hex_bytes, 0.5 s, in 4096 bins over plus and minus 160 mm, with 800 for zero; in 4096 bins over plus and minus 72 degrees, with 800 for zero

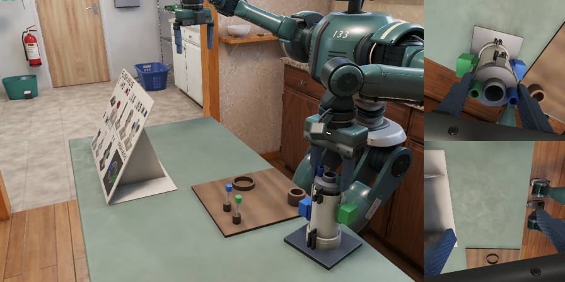R -61 213 1244, 0 100 -1, 81 0 59, 110. L 228 379 659, 0 100 2, -62 -1 78, 58. Base. Camera 546, -1 40 91, 100 3 0

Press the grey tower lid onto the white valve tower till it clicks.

8008008008008008000008048018F78008008008ED800800800
